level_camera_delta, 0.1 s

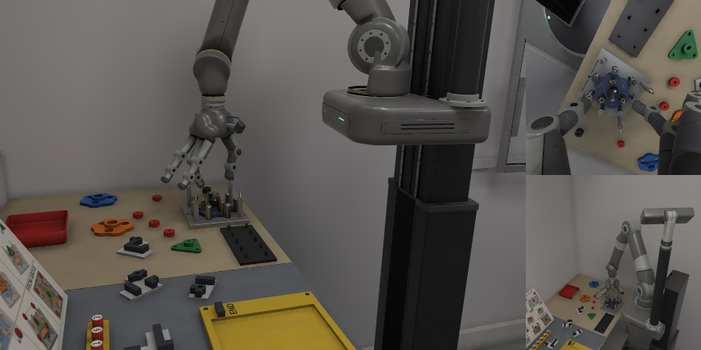R -118 357 1221, 0 100 0, -70 0 -71, 71, tips 0 -51 176, 30 121 160, 0 44 178, -30 125 157. Base. Camera 467, 0 28 96, 100 -2 0

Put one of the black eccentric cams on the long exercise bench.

R500509500500500500479t500512500i500504496m500488500r500501500 B500500500
